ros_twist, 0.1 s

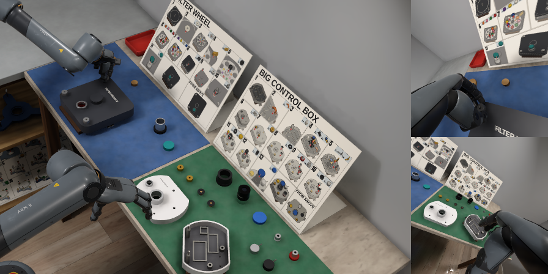R 465 -317 1095, 0 0 -100, 100 0 0, 96, tips 17 -13 122, 29 106 123, 6 107 125, -18 107 121. L 588 368 927, 0 0 -100, -48 -88 0, 13, tips 17 -32 123, 25 -62 124, 6 -61 124, -13 -40 65. Base. Camera 291 -1117 2180, 30 64 -71, 93 -35 8

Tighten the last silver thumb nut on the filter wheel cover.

right_twist: {linear: {x: 0.000, y: 0.000, z: 0.000}, angular: {x: 0.00, y: 0.00, z: 0.00}}
right_gripper: {position: 0.096}
right_thumb: {thumb_x: 0.000, thumb_y: 0.000, thumb_z: 0.000}
right_index: {index_x: 0.000, index_y: 0.000, index_z: 0.000}
right_middle: {middle_x: 0.000, middle_y: 0.000, middle_z: 0.000}
right_ring: {ring_x: 0.000, ring_y: 0.000, ring_z: 0.000}
left_twist: {linear: {x: 0.001, y: 0.001, z: -0.003}, angular: {x: 0.00, y: 0.00, z: -0.51}}
left_gripper: {position: 0.000}
left_thumb: {thumb_x: 0.000, thumb_y: 0.000, thumb_z: 0.000}
left_index: {index_x: 0.000, index_y: 0.010, index_z: 0.000}
left_middle: {middle_x: 0.000, middle_y: 0.000, middle_z: 0.000}
left_ring: {ring_x: 0.000, ring_y: 0.000, ring_z: -0.011}
cmd_vel: {linear: {x: 0.000, y: 0.000}, angular: {z: 0.00}}
